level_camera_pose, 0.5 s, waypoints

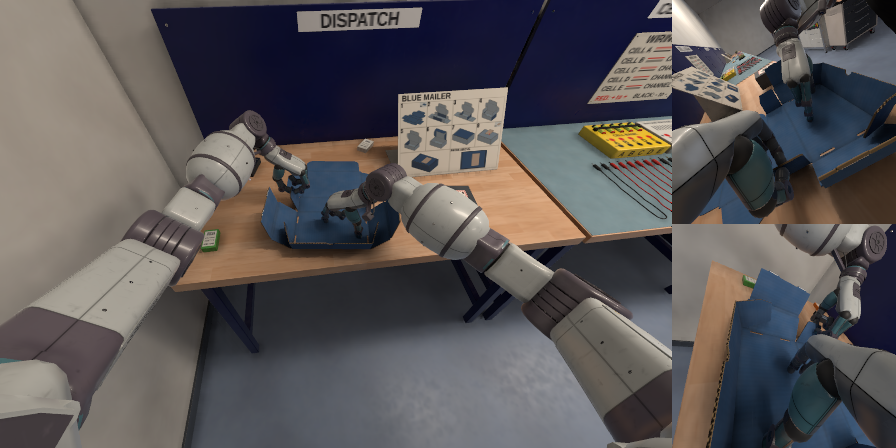R 17 674 574, 0 100 1, -87 0 50, 71, tips 21 -5 153, 19 119 154, 9 55 91. L -146 644 703, 0 100 -7, -100 0 0, 0, tips 24 -44 134, 28 -66 136, 9 -54 92. Base. Camera 695, 0 76 65, 100 0 0
R504669393500600501413500550071t500500500i500500500m500500500 L464661426500600493400500500000t500500500i500500500m500500500 B500500500

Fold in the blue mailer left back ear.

R505674393500600500413500550069t500502500i502500500 L463662426500600493400500500000t503484491i503517488m500501493
